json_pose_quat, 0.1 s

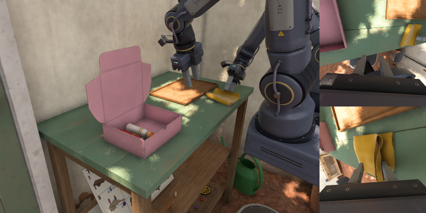R 413 -129 34, -8 70 -71, 8 -70 -71, 45. L 359 219 177, 2 -37 -93, 5 -93 37, 33. Base. Camera -128 836 427, 66 -63 -41, -69 -73 0
{"right": {"position": [0.413, -0.129, 0.034], "rotation": [0.382, -0.922, -0.055, 0.023], "gripper": 0.045}, "left": {"position": [0.359, 0.219, 0.177], "rotation": [0.189, 0.982, 0.024, 0.004], "gripper": 0.033}, "base": [0.000, 0.000, 0.000]}

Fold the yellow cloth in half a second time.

{"right": {"position": [0.412, -0.123, 0.039], "rotation": [0.381, -0.923, -0.054, 0.023], "gripper": 0.062}, "left": {"position": [0.359, 0.220, 0.177]}}
